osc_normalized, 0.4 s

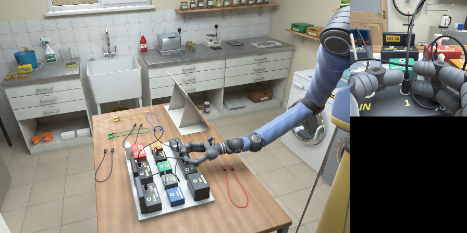R 491 -646 87, 84 -52 -13, -53 -85 0, 11, tips 0 -18 159, 15 15 159, -15 16 160. Base. Camera 1113 112 871, -53 -69 -50, -78 62 -3

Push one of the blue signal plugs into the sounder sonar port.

[-0.159, 0.096, 0.221, -0.009, 0.003, 0.000, 0.75, 0.000, 0.000, 0.000, 0.000, -0.006, 0.002, 0.000, 0.000, 0.000, 0.000, 0.000, 0.000]
